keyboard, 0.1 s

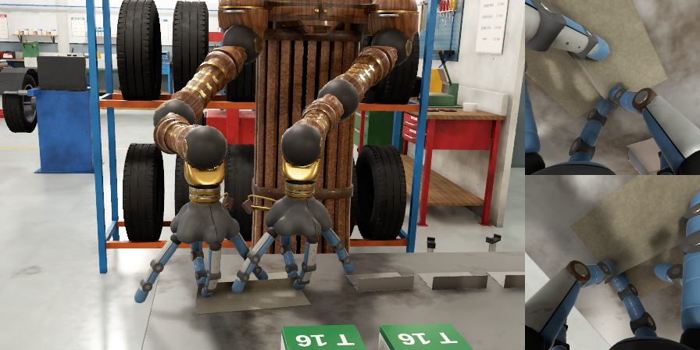R -103 472 996, 0 100 0, 43 0 -90, 0, tips 0 -8 179, 126 0 173, 0 10 178, -128 0 171. L 80 472 1041, 0 100 0, -43 0 90, 0, tips 0 7 180, 130 0 169, 0 -11 179, -130 0 170. Camera 1371, 1 24 97, 100 -2 0

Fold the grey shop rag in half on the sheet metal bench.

R> r4 index -1 0 1 ring 4 0 2 L> r3 index -3 0 2 ring 3 0 2
